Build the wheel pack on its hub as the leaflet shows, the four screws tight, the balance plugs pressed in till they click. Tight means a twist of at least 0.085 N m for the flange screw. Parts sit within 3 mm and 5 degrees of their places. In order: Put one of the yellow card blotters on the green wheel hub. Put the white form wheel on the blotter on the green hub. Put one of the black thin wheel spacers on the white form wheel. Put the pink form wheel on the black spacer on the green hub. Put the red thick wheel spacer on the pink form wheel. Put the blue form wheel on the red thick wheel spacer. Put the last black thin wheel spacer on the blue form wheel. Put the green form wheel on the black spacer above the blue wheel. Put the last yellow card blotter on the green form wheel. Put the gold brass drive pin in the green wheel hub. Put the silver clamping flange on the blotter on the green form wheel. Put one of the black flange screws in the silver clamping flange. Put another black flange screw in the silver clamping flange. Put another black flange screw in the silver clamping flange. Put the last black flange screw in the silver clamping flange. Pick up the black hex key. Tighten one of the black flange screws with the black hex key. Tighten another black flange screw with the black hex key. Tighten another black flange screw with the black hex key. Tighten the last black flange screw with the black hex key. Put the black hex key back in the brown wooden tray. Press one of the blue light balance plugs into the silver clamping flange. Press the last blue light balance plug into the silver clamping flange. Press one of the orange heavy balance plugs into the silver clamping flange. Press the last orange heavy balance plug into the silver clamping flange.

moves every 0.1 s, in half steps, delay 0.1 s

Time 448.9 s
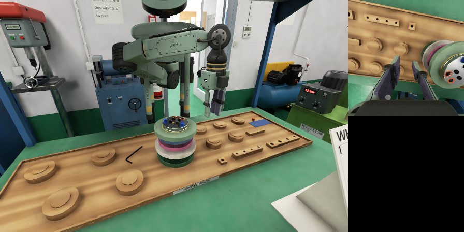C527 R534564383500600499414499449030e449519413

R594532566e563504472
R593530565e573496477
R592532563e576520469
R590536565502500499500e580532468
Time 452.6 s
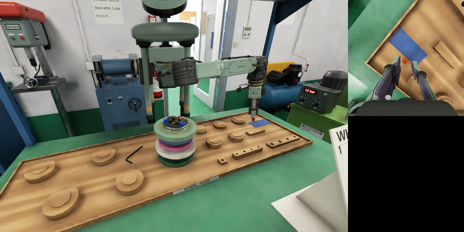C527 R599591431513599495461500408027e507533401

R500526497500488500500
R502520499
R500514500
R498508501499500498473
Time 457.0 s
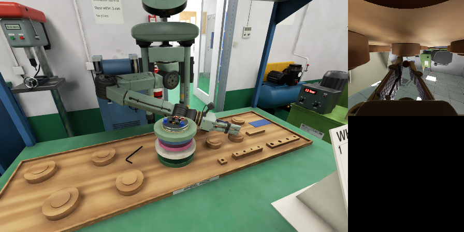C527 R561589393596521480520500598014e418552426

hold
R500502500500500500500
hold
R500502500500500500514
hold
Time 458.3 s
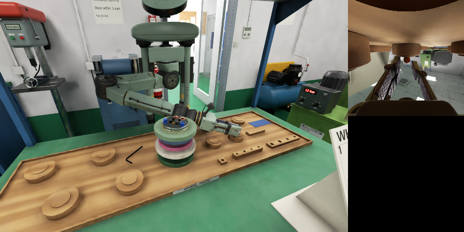C527 R561589392596521480520500598028e418552426

R523478536500480521505
R533484556502466536500
R533492569499454548500
R525496571495448555497
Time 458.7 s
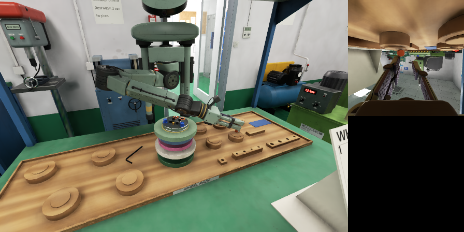C527 R566585400593536495505501600033e424539423

R508498562490444559500e575450459
R496498548484442558500e581472454
R484498522477442556500e586492450
R476498497470442555500e590498451
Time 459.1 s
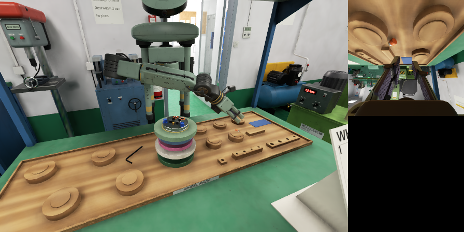C527 R568584413566571523465502594030e440528414

R477500470467444550500e596502455
R480498446460442548500e600508456
R488498428457446542500e596500467
R497500420459450535500e587502475
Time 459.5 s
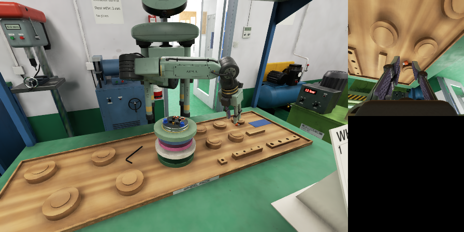C527 R564584408525594522429502571030e458528405

R504500428465460527500e569498485
R507500447476474518500
R505500469487486509500
hold
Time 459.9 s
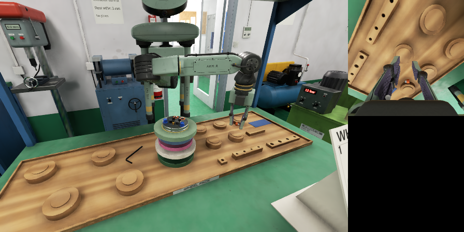C527 R564583394501600503412500547030e473528401

hold
hold
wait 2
R500502497
hold
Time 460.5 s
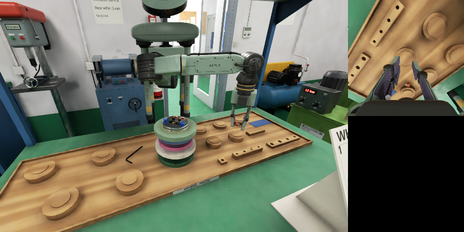C527 R564583393500600500411500545030e474527401

R500502500
hold
hold
hold
R501502502497490500497
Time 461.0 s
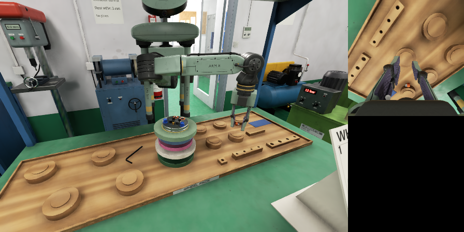C527 R564584392500600500411500545030e474527401

R502502506497476500500
R503502513498454501507
R504504517498436501500e503514495
R505506522496422501500e503514495
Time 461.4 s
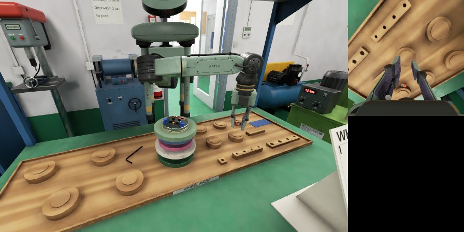C527 R564584394500600499404500528027e474529401

R508506525494412500500e503516495
R510506523496412498500e502522493
R510508523496412498500e502524493
R510508523496410498500e499526493
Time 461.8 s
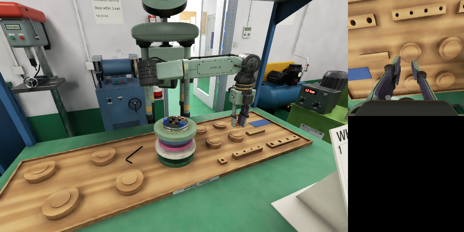C527 R566585399502600496405500468027e475532399

R510508523496412498500e499526493
R507508523497410497500e498526494
R507506523497412497500
R507506526499410496500
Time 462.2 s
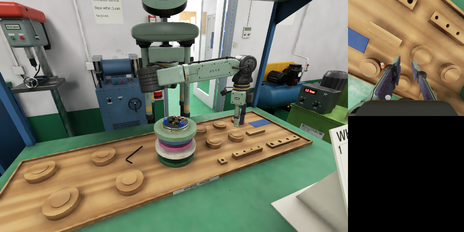C527 R568587404507600496445500417027e475538398

R507506526499410496500
R507508523499410496500e503532495
R507510523502410496500e505526496
R507508523502416496500
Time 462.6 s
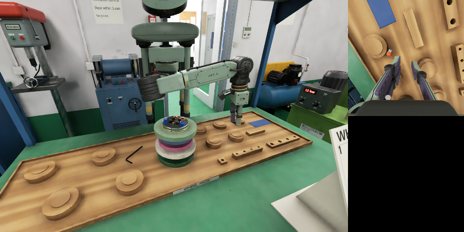C527 R569588409511599500507499400027e475545397

R505506522502426496500
R504504517502446499500
R502504509502466499500
R501502504
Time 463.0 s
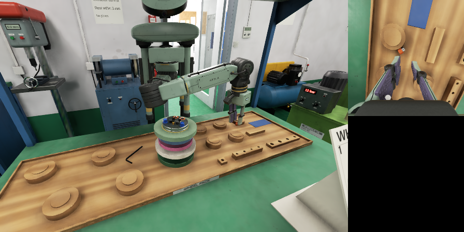C527 R570590413511599508557500418027e477551396

R498500501500496500500
hold
R500500500
R500500500500502500500
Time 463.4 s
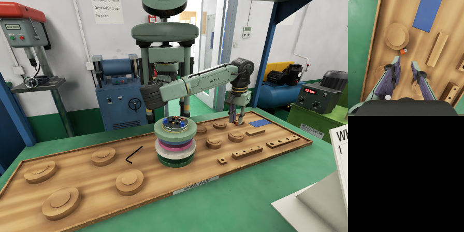C527 R570590414511599509563500422027e477552396

R500500503500510500500
R501500507500522500500e496488501
R502500511500540500500
R502500517500558500500
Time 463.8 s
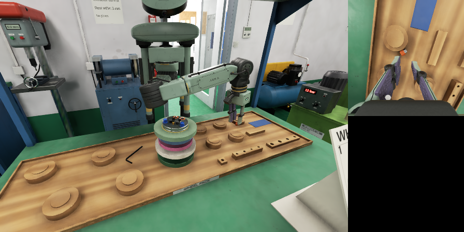C527 R571590415512599507554500416027e477551396

R501500520500574500500e494478502
R503500521500580500500e498466504
R503500521500576500500
R503500519500568500500
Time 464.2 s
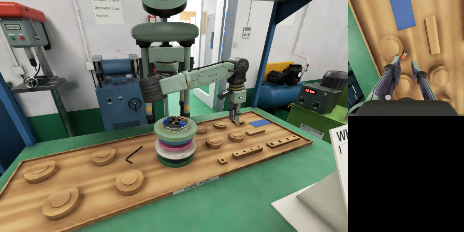C527 R571590418514599501510500401027e476546396

R500500513502550499500
R499500508502534499500
R501500504500516500500
R501500502
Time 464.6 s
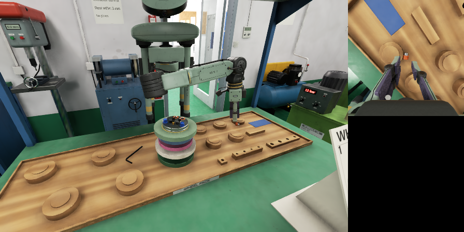C527 R571590422514599496470500404027e478542397

hold
hold
R503498497503522503523e507486502
R507498496505546506500
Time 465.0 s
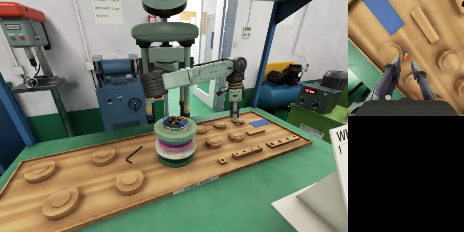C527 R571590422513599495468500405027e478541397

R512496495508566506500
R513498494509578508500e531472505
R515498493509586511500e535466507
R515496493509586511516e532472507
